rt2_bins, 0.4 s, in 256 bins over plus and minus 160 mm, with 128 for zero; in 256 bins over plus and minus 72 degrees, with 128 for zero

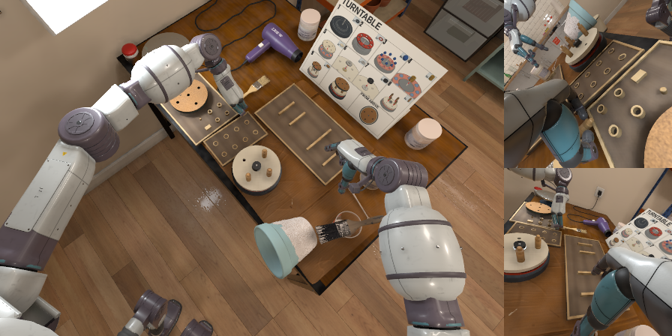R 865 -250 868, -12 12 -99, 74 68 0, 85, tips 21 -14 152, 21 130 153, 9 54 93. L 958 179 759, 19 -9 -98, 40 92 0, 11, tips 24 -35 133, 26 -80 135, 9 -54 93. Base. Camera 481 -184 1695, 29 18 -94, 51 -86 -1

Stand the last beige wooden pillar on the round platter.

0 128 128 128 128 128 128 73 128 128 128 128 128 128 128 128 128 128 128 127 128 128 128 234 128 126 128 128 131 128 128 128 128 128 128 128
